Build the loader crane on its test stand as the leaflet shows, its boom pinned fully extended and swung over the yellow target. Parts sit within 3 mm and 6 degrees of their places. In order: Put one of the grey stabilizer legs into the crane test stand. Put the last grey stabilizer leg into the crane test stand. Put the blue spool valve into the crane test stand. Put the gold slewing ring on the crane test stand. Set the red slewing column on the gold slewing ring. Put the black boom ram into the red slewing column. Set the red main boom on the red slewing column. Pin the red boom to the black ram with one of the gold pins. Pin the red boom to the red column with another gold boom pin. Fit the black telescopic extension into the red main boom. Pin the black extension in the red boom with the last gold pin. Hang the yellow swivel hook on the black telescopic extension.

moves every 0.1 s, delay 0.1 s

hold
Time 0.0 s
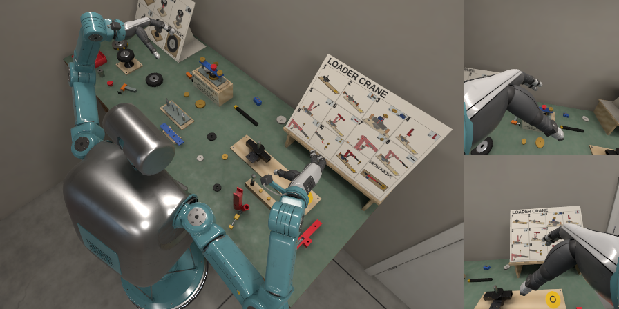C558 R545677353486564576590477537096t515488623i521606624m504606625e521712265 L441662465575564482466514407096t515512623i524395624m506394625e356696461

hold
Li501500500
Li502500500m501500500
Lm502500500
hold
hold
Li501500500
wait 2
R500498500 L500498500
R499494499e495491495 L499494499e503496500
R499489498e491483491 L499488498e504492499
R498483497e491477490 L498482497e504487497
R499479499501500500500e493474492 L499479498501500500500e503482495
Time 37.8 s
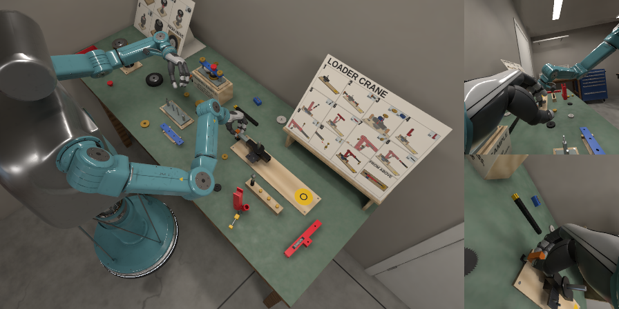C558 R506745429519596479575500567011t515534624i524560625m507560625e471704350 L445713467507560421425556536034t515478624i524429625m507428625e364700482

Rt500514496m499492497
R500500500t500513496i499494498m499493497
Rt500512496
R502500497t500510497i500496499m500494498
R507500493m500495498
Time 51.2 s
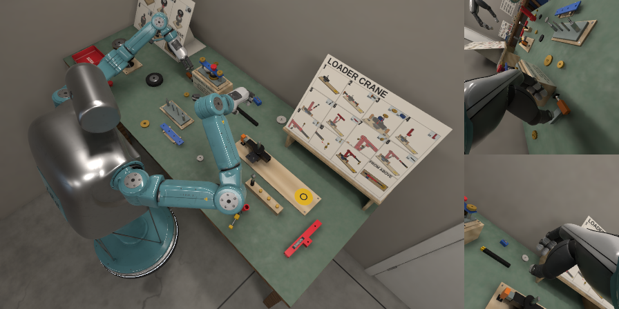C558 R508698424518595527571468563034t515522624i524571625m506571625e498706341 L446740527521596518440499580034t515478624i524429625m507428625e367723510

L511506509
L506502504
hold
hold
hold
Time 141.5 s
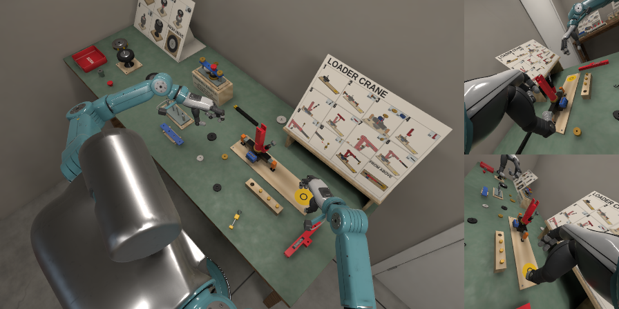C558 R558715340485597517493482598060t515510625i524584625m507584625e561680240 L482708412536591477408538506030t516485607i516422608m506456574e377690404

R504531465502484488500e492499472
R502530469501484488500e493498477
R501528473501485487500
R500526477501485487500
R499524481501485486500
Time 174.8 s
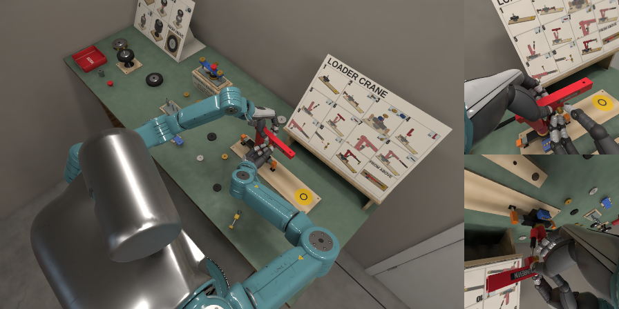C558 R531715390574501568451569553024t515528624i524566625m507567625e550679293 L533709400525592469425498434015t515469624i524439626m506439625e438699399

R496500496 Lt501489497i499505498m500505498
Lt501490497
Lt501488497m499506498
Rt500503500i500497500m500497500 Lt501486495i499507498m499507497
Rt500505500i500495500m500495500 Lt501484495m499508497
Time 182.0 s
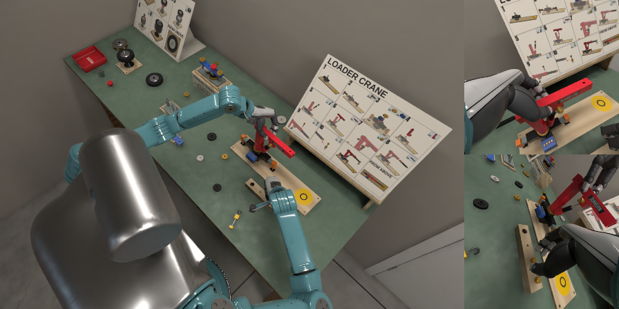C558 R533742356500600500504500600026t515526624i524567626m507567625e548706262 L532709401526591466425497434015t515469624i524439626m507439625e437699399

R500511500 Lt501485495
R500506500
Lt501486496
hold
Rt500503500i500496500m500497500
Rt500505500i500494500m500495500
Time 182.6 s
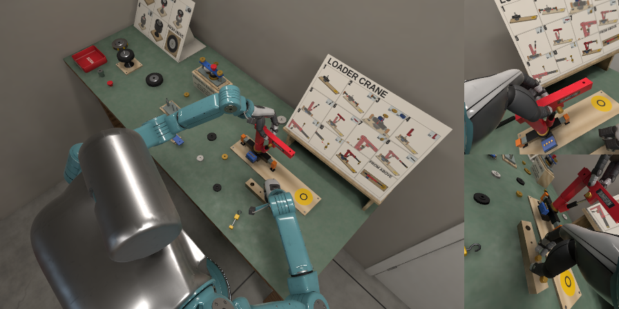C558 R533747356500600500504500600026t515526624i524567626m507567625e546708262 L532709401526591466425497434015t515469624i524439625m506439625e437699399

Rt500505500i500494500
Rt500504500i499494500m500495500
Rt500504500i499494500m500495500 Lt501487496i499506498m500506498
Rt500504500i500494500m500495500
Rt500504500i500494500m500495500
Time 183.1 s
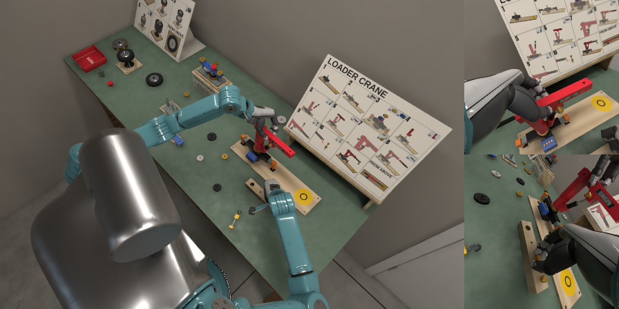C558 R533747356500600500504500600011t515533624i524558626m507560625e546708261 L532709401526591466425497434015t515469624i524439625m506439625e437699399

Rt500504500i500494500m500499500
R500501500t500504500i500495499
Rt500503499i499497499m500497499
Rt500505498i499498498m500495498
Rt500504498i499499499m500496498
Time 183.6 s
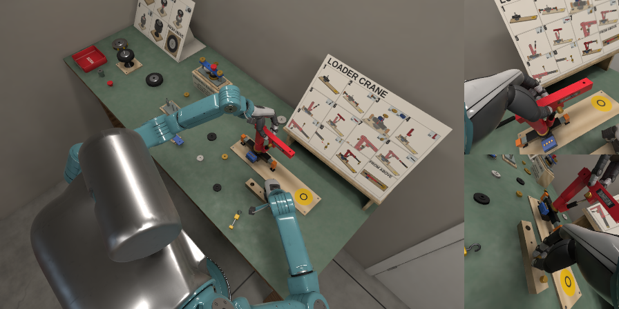C558 R533747356500600500504500600005t515535625i524553626m507558626e546708262 L532709401526591466425497434015t515469624i524439625m507439626e437699399

Rt500505499i500497499m499495499
Rt500505499
hold
hold
hold
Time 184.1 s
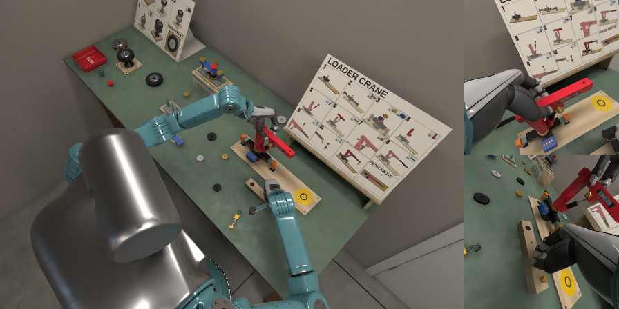C558 R533747356500600500504500600004t516536624i524552625m506557626e546708262 L532709401526591466425497434015t515469624i524439625m507439626e437699399

hold
R500492499t500506498m500496498
R500483499
R500477500i499498499
R499475502500501499500
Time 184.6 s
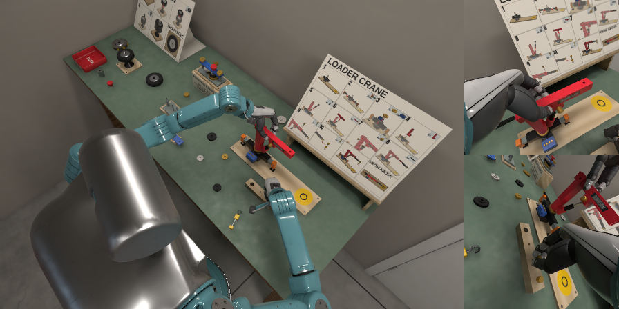C558 R533743356500600500504500600003t516536624i524552625m506557626e547707262 L533709401526591466425497434015t515469624i524439625m507439626e437699399

R493473506503501496500
R485472511507500492500m500495498
R480477515510500488500t500505499
R477482517511501486500
R477485517512501485500m500496498
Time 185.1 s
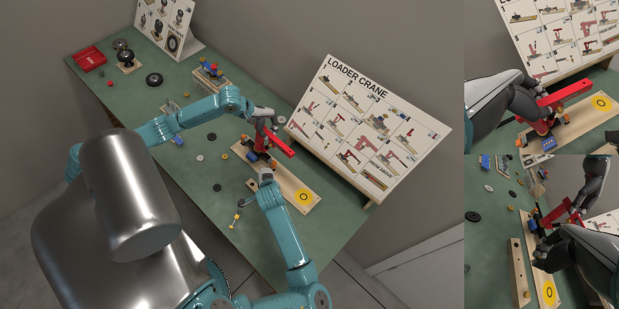C558 R527730361513599511504489599003t516536624i524552625m506557626e547706267 L532709401526591466425497434015t515469624i524439625m507439626e437699399

R478487517512500485500i499499500
R479489515512500485500
R481491514513500485500
R482492514513500485500
R484493514512500485500e487507511
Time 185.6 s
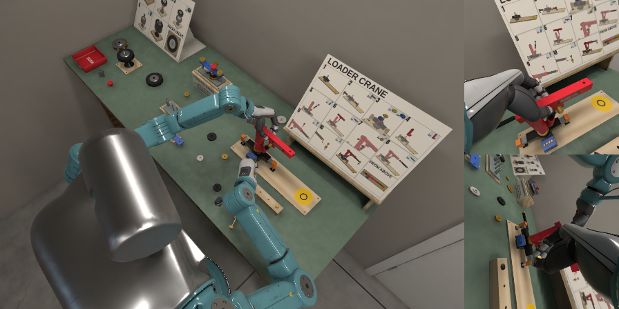C558 R518723370539587531499467594004t516536624i524552626m506557626e540711275 L532709401526591466425497434015t515469624i524439625m507439626e437699399

R486494513512500485500e488506509
R488495513513500485500e489507507
R490496513513500485500e489507506
R492496513512500485500
R494496513512499485500
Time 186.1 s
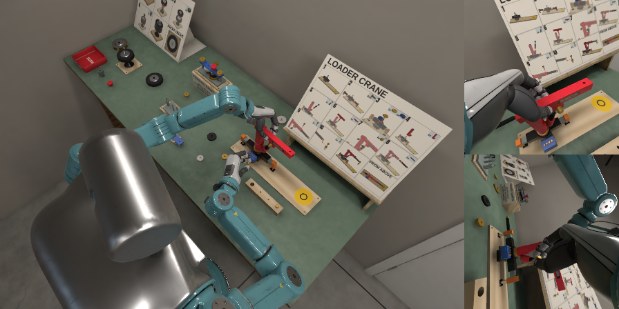C558 R512720377558567547489450586004t516536624i524552626m506557626e534714279 L532709401526591466425497434015t515469624i524439625m507439626e437699399

R495496513513499486500
R497495513513499486500
R499495514513499486500
R500494515513499486500e498497508
R502493515513498486500
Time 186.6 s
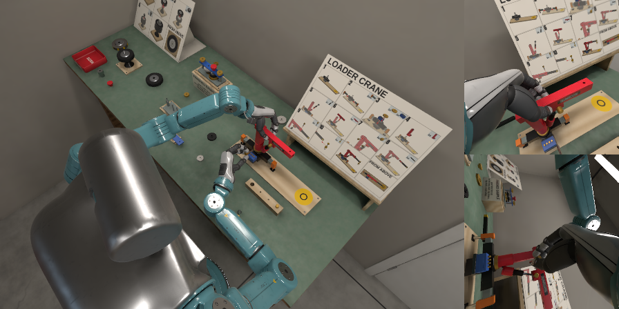C558 R511716386572535560472436571004t516536624i524552626m506557626e530717282 L532709401526591466425497434015t515469624i524439625m507439626e437699399

R504491516514498486500t499505498
R504491516513498487500
R504492514511499489500
R504494511508499492500
R502497506504499496500
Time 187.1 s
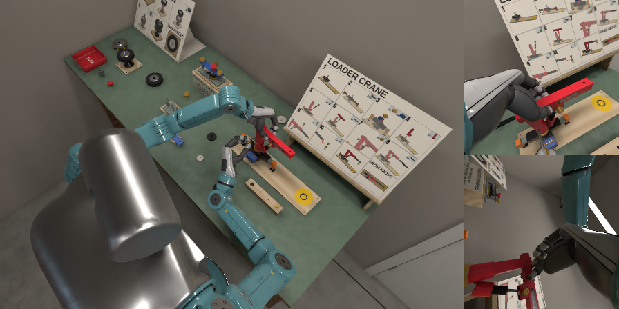C558 R513711394575504566455430555004t515536624i524552626m506557626e528714287 L532709401526591466425497434015t515469624i524439625m507439626e437699399

hold
R500499500501500500500
hold
R500500500500500500500
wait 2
R503500505
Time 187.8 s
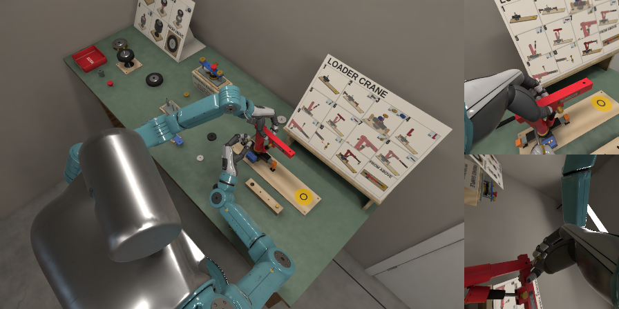C558 R513710395574500567453429553004t515536624i524552626m506557626e528713289 L532709401526591466425497434015t515469624i524439625m507439626e437699399

R506500510 L499499500499500500500
R507500510
R505500506
R504500503 L500500500
R504500503
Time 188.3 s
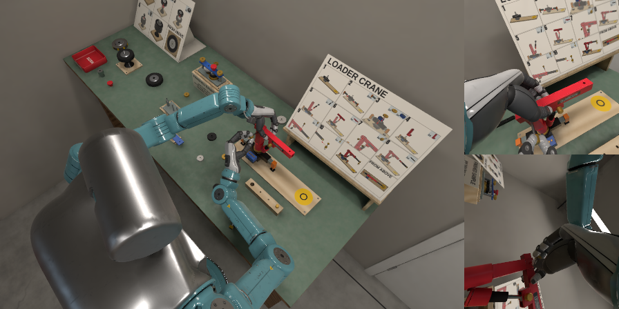C558 R515710398574500567453429553004t515536624i524552626m506557626e528712291 L532708401526590466425496434015t515469624i524439625m507439626e437699399

hold
hold
hold
R503500502t499509498i500497499m500494497
R505500504t499510497i499496499m500493497
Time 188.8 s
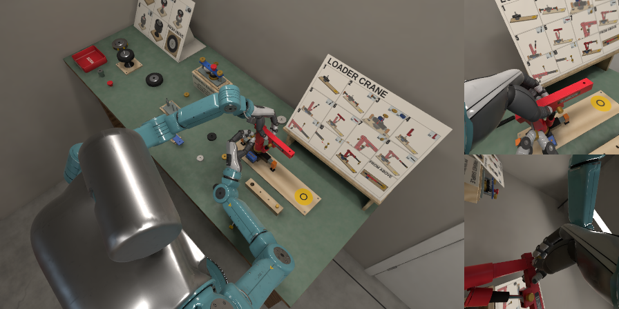C558 R516710399574500567453429553004t515536624i524552626m506557626e528712291 L532708401526590466425496434015t515469624i524439625m507439626e437699399

R506500505t499511497
R506500505
R506500506
R506500505
R505501504
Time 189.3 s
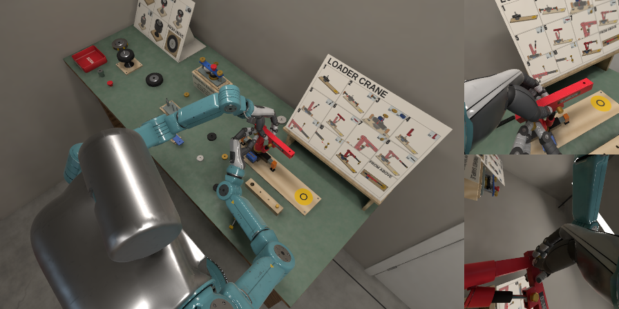C558 R519710401574500567453429553003t515536624i524552626m506557626e528711292 L532708401526590466425496434015t515469624i524439625m507439626e437699399

R503500503
R502500502
Lt502487496m499507497
hold
hold
Rt500505498i500498499m500496498
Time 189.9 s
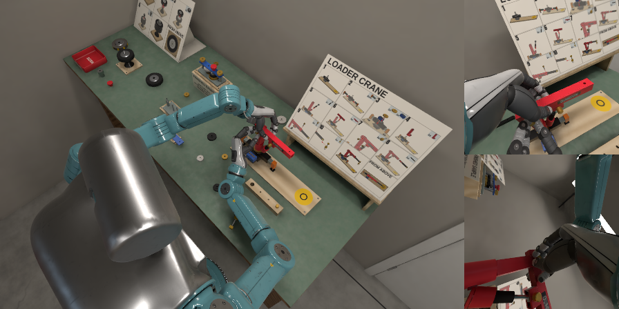C558 R521710403574500567453429553003t515536624i524552626m506557626e528710293 L532708401526590466425496434015t515469624i524439625m506439626e437699399

Rt500499500i500499500m500499500
Ri500501500m500501500
Rt500499500i500502500m500502500
Rt500498500i500503500m500503500
Rt500497500i500504500m500503500
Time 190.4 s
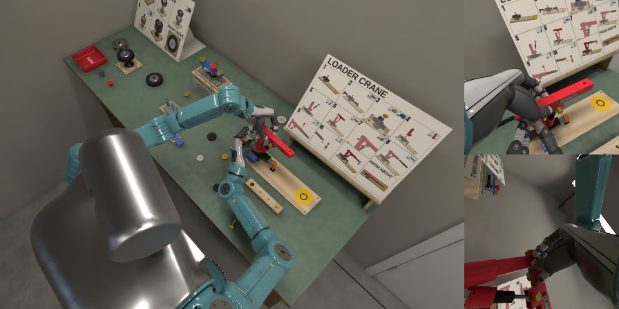C558 R521710403574500567453429553006t515535624i524552626m506558626e528710293 L532708401526590466425496434015t515469624i524439625m506439626e437699399

Rt500491500i500514500m500509500
Rt500488500i500517500m500510500
Rt500488499i500512499m500508499
Rt500493500i500503500m500502500
Rt500502500i500498500m500499500
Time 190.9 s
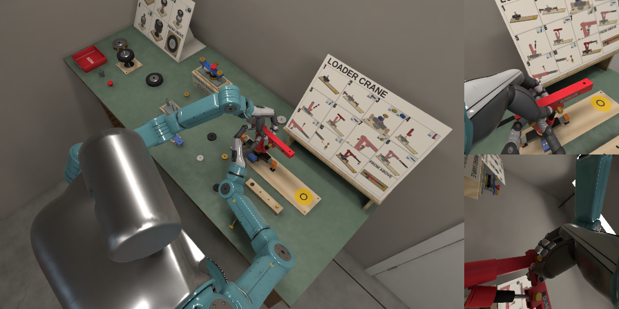C558 R521710403574501567453429553029t515524624i524569626m506568625e528710293 L532709401526590466425496434015t515469624i524439625m506439625e437699399

Rt500505500m500498500
Rt500505500m500498500
hold
hold
R496500497500501500500
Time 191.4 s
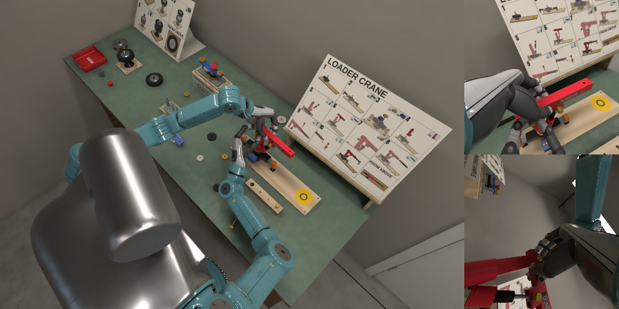C558 R521710403574500567453429553025t515527624i524567626m506567626e528710293 L532708401526590466425496434015t516469624i524439625m506439625e437699399

R492499494500502500500
R490499492500502500500e498503499
R491499493500502500500
R495499496
hold
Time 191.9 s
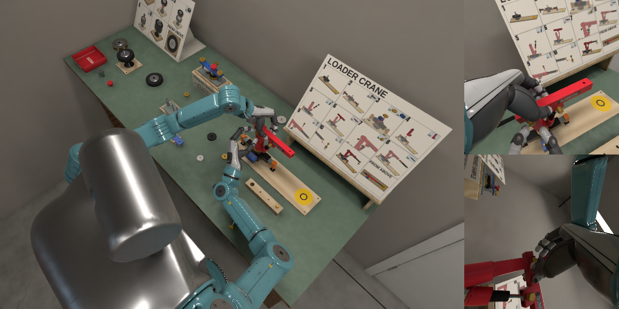C558 R517710400576501565454430554025t515527624i524567626m506566625e527711292 L532709401526590466425496434015t516469624i524439625m506439625e437699399

hold
Rt500501501i500497500m500497500
Rt500503501i500494500m500495500
Rt500504500m500495500
Rt500506500i500494500m500494500
Rt500506500i500494500m500494500
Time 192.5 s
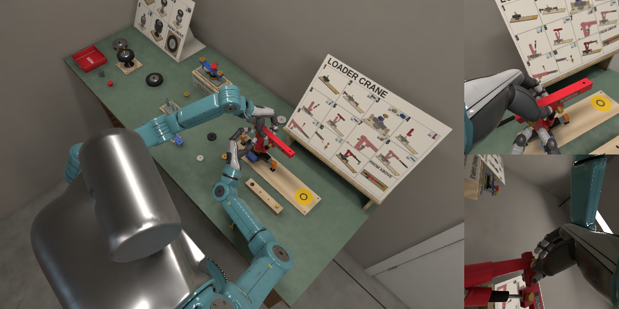C558 R517710400576500565454430554017t515530625i524561626m506562626e527712292 L532708401526590466425496434015t516469624i524439625m506439625e437699399

Rt500505500i500494500m500494500
Rt500506500i500494500m500494500
Rt500506500i500494500m500494500
Rt500506500
Rm500499499
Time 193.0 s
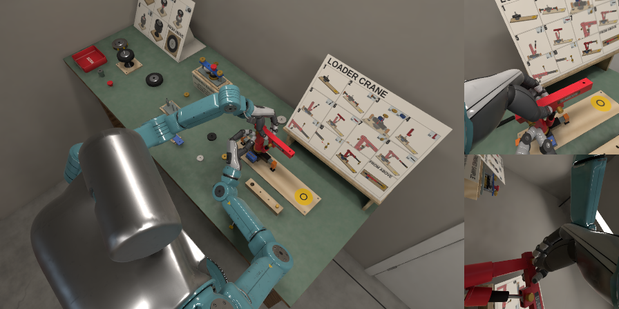C558 R517710400576500565454430554001t515538625i524554626m506553626e527712292 L532708401526590466425496434015t516469624i524439625m506439625e437699399

Rt501511496i498494497m499494497
Rt502522490i497489495m499489494
Rt504533482i495483492m498483491
Rt505534480i495482491m498484490
hold
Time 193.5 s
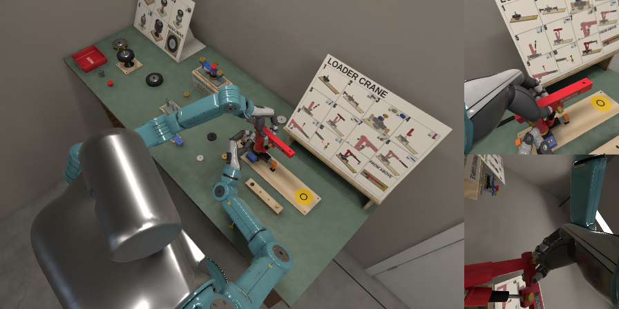C558 R517710400576500565454430554000t516545623i524550625m507548624e527712292 L532708401526590466425496434015t516469624i524439625m506439625e437699399

Ri495482491
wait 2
Rt504527485i496484492m499487492
hold
Rm499487492
Rt505529483i496482491m499486491
Rt505530482
Rt505529483
Rt504528484i496484492m499487492
Rt504527485
hold
Rt505529484i496483492
Rt505529483i496482491m499487491
Rt505528484i496483492m499487492
Rt504526485i496484492m499488492
Rt504525486m499488493
hold
Rt504527485m499488492
Rm499487492
Ri497482492
Rt505528483i496482491m499487491
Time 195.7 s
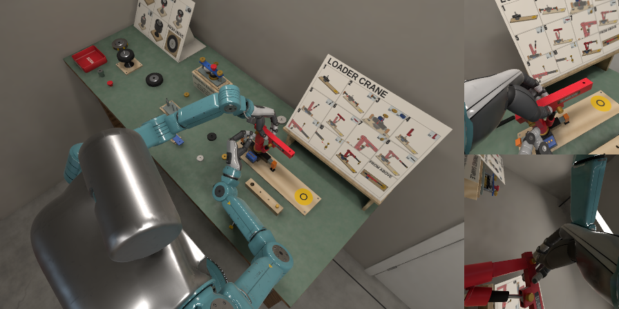C558 R517710400576500565454430554000t515547622i522551625m505547624e527712292 L532708401526590466425496434015t516469624i524439625m506439625e437699399

Rt505528484m499487492
Rt504525486i496484492m499488493
Ri495487493
Rt503524487i495488494m499489493
hold
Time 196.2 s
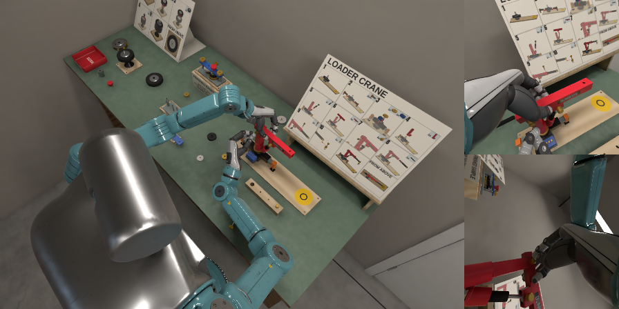C558 R517710400576500565454429554000t515547622i523550625m506548624e527712292 L532708401526590466425496434015t516469624i524439625m506439625e437699399

Rt505529483i496481491m499486491
Rt506530482i497480490m499486491
hold
Rt505527484i495484492m499487492
Rt504525486i496485493m499488493 Lt501486496i498507498
Rt504524487i496486493
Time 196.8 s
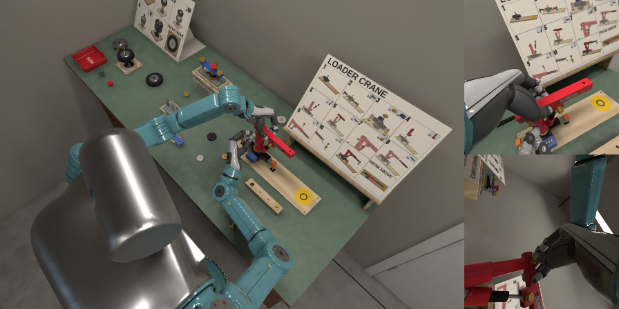C558 R517710400576500565454430554000t515548622i524549625m506548624e527712292 L532708401526590466425496434015t516469624i524439625m506439625e437699399

Rt503523487m499489493
Rt504525486i496484492m499488492
Rt506529482i498479490m499486491
R502500501i497480490
R503500503t504525486i495485493m499487492
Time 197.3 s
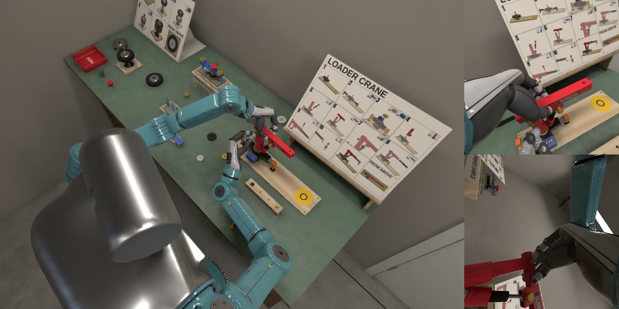C558 R517710400576500565454429554000t515549622i524549625m506547624e527712292 L532708401526590466425496434015t515469624i523439625m506439625e437699399

R504500504
R504500504m499488492
Rt504523487i496484492m499488493
hold
hold
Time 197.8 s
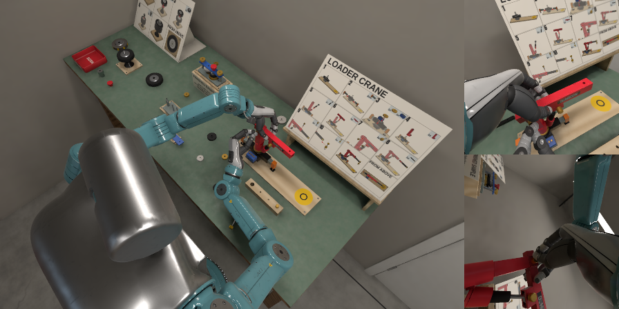C558 R519710401576500565454429554000t515549622i523550625m505547624e527711293 L532708401526590466425496434015t515469624i523439625m506439625e437699399

Ri495488494 Lt500493498i500503499m500504498
Lt501500500i500500501m500501500
Lt500501500i500499500m500499500
Rt504524486i497483492 Lt500501500i500498500m500498500
Rt505526485i498481491m498487492 Lt500502500m500498500
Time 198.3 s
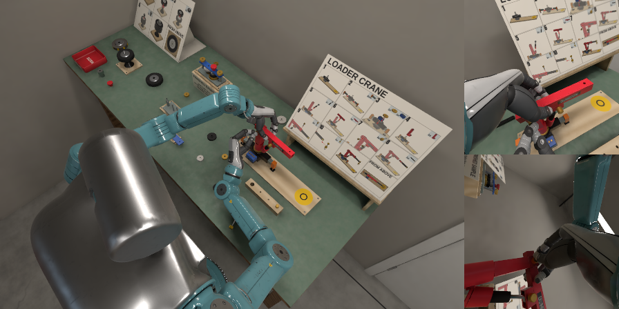C558 R519710401576500565454429554000t514548622i520552626m506547624e527711293 L532708401526590466425496434017t515471624i524438626m506438626e437699399

Rt505527484m498487491 Lt500503500i500497500m500497500
Rt504525486i495485493m498487492 Lt500508500i500491500m500491500
Rt503521488i495488494m498489493 Lt500510500i500489500m500489500
Rt503521489
Rt503520489 Lt500504500
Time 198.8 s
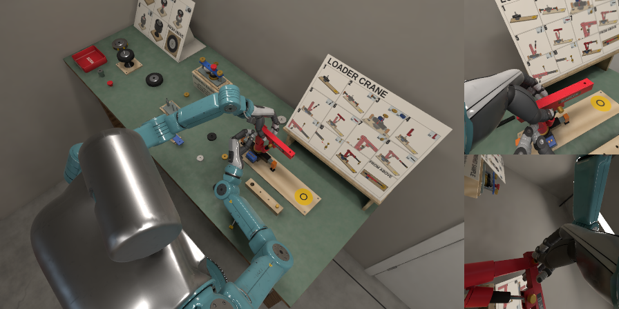C558 R519710401576500565454430554000t516549622i523550625m506548624e527711293 L532708401526590466425496434033t515478624i524429626m506429626e437699399

Rt503521488
Ri496485493m498489493
Rt504528483i495481491m498486491
Rt504528483i494482491
Ri494485492
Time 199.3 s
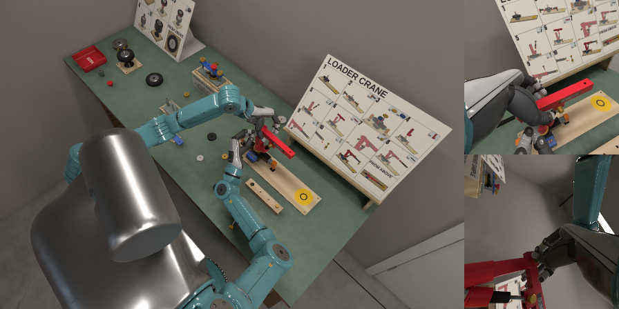C558 R519710401576500565454429554000t516550621i524548625m506547624e527711293 L532708401526590466425496434041t515482624i524425626m506425626e437699399

Rt503522488i495487494m499488493
Rt504522487i495487493m499488492
hold
Rt503520489i495488494m499489493
Rt503522487m499488492
hold
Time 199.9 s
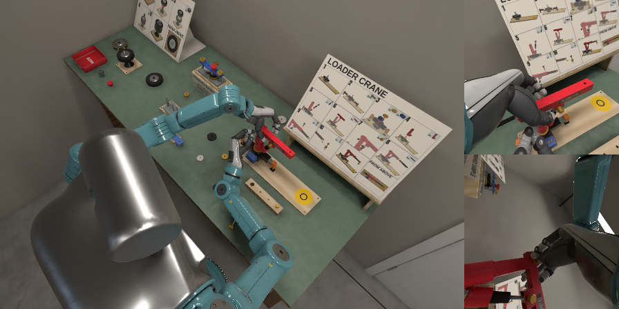C558 R519710401576500565454429554000t516551621i526546624m506547623e527711293 L532708401526590466425496434042t515482624i524425626m506425626e437699399

Rt503524486i493489494m499487493
R498500499t503523485i493487493m499490494 L500498501
R491500492t504520487 L497489504
R483500485i494489494 L494478508
R481499483t504520487i495487493 L492472511
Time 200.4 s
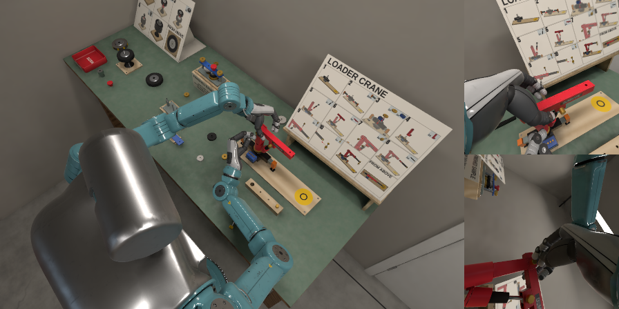C558 R516710399576501565454430554000t515556619i523546623m505540619e527712292 L532705402526590466425496434042t515482624i524425626m506425626e437699399

R483499485 L491472515t500496500i500504499m500504499
R489500491 L491481528504501500500t500495499m500503499
R495500496 L492492541507502501500t501481496i499510498m500509497
L491506547507501502500t500497500i500503500m500503500
L490517547506501504500t501488497i499506499m500506498
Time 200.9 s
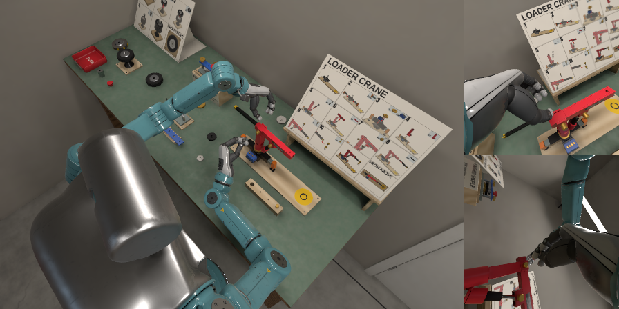C558 R510709394576501565454430554000t515556619i523546623m505540619e526715289 L527696416524592471424500435024t515471623i523432624m506431624e436691404

L490527544506501507500t500506502i501498501m500499501
L492533539507500508500t501494499i500503500m500503500
L494539535508500509500t499507502i501497501m500498502
L495542532508500509500m500498501
L496544529509499510500
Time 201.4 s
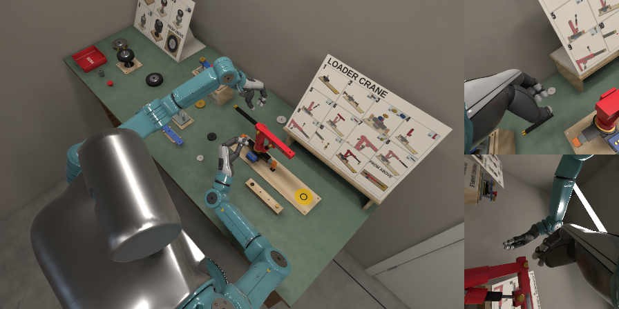C558 R510709394576500565454430554000t515556619i523546623m505540619e526715289 L523710436513597480424497436020t516469623i524434625m506433625e434689406

L497546527511498510500
L500546525513499509500
L501545523514499509500
L502537517513499507500
L502526511510499505500
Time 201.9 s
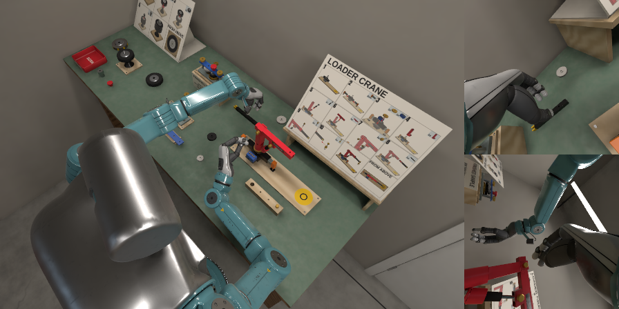C558 R510709394576500565454430554000t515556619i523546623m505540619e526715289 L521734451496600499425497434029t515475624i524431625m506430625e440691403

L502514506506499502500
L502506502
hold
L500501500
hold
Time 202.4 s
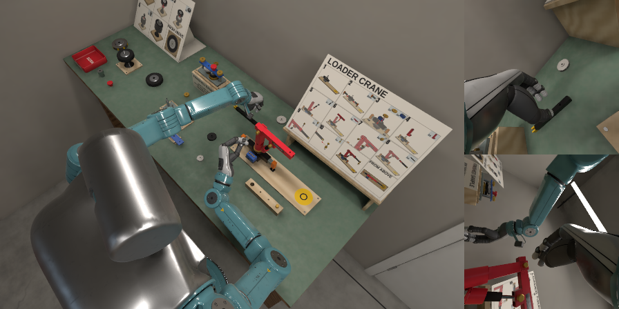C558 R510709394576500565454430554000t515556619i523546623m505540619e526715289 L521741455492599509426500433029t515475624i524431625m506430625e443692400

hold
L499511501
L499523503500499501500
L499528503
L499524502
L498520501
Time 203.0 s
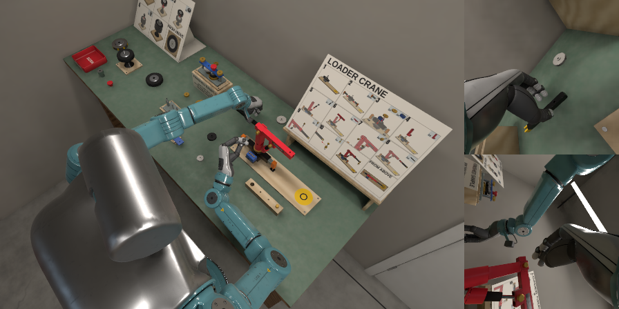C558 R510710394576500565454430554000t515556619i523546623m505540619e526715289 L521750456491599509427499432029t515475624i524431625m506430625e445692398

L499514501
L500507501
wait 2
Lt500497500i500502500m500503500
Lt500491500i500508500m500508500
Lt500493500i500507500m500506500
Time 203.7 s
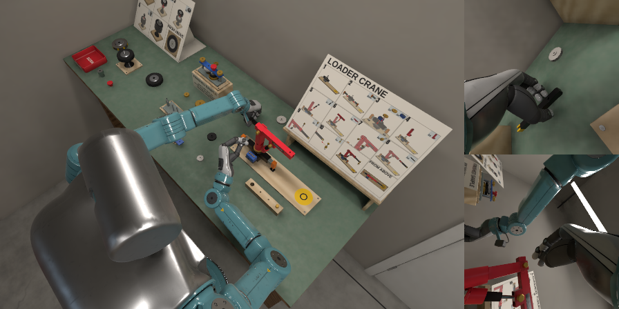C558 R510709394576500565454430554000t515556619i523546623m505540619e526715289 L521755456491599509427499432028t515475624i524432625m506431625e447693397

Lt501489497i499505498m500505498
Lt503475491i498512496m499511495
Lt505464482i497518493m499518491
Lt505466482i497519493m499518492
L500500500i497519492
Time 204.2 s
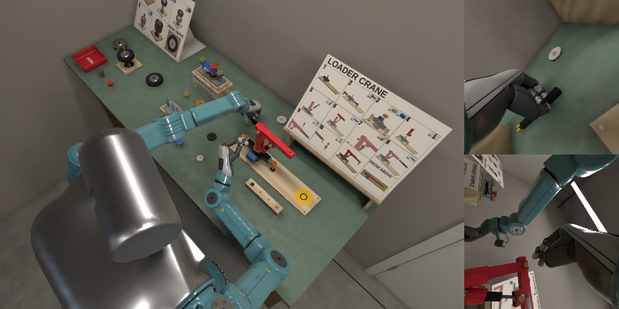C558 R510709394576500565454430554000t515556619i523546623m505540619e526715289 L520755456491599509427499432007t516462622i523439624m506439624e447693397

Lt504467482
Li497519492m499517491
hold
hold
hold
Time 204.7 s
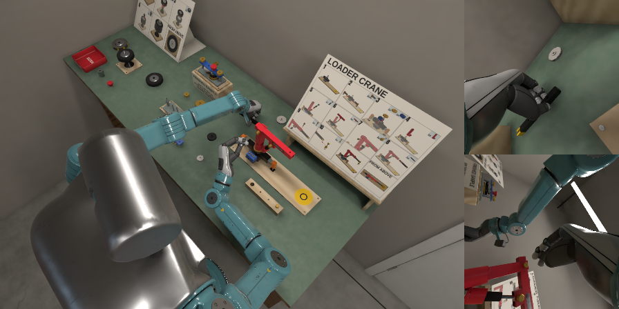C558 R510709394576500565454430554000t515556619i523546623m505540619e526715289 L520755456491599509427499432006t516461623i521439624m503441624e447693397

hold
R503506485499499499500e511500488 L500487500
R507512468497497499500 L499474500500501499500
R510516455496495498500 L496463497500503498500t503467481i500521491m503515492
R511517450495494497500 L491459493500507498500e470498517
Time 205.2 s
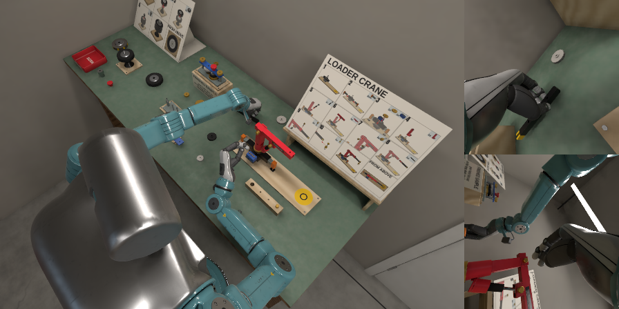C558 R511711390576501565453431555000t515556619i523546623m505540619e530715284 L520752456491599509427499432006t516461623i521439625m502442624e445693398

R511519448495494497500 L485455487499512497500e460498519
R512519447495495497500 L479453481499517495500t502468482i495517492
R513519447495495497500 L477453476500519495500t503469484i494515494m499516492
R513518447494495497500e520483452 L478453473500519496500t503471485i495514494m499515492
R514519447494495497500e518479453 L482455468500519496500t504472486
